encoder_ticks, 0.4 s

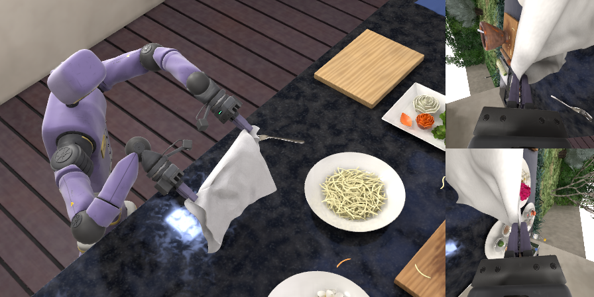R joints 110 75 -74 128 -127 104 -17, 373 -318 284, 70 -48 -53, 43 -30 85, 3. L joints 118 4 -95 61 85 -46 -57, 523 -112 301, 69 -49 -53, -43 30 -85, 2. Torso joints 397. Camera 503 -1168 1440, -3 66 -75, 100 -3 -6
3298,2903,1211,3509,606,3231,1855,3,3387,2089,970,2742,3017,1529,1394,2,397

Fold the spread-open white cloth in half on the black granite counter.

3309,2882,1226,3470,609,3242,1828,6,3382,2063,988,2685,3036,1516,1350,0,397
